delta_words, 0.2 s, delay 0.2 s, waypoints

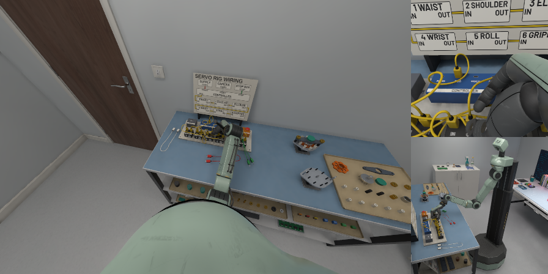R 60 694 637, -56 80 21, 44 7 89, 5, tips 20 39 148, 21 74 150, 8 52 89, -13 47 80. Base. Head -8 50. Camera 777, 0 76 65, 100 0 0

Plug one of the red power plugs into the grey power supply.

R left 3 up 54 near 30 tipnear 3 ccw 5 tipright 17 open 2t499501500i500500500m500500501r500501501 E501500
